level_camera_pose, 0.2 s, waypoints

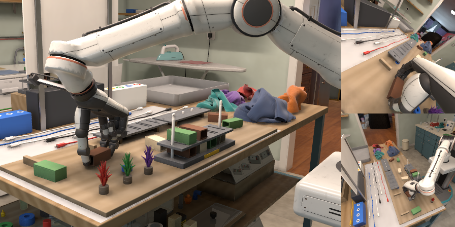R -185 347 994, 0 100 0, 43 0 90, 67, tips 22 22 176, 33 110 178, 9 110 178, -14 57 90, -30 56 81. Base. Camera 1233, 1 23 97, 100 -3 0
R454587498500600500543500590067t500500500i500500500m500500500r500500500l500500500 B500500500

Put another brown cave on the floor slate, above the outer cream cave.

R454585498500600500543500590051t500512499i500492499m499492499r500500496l501501496
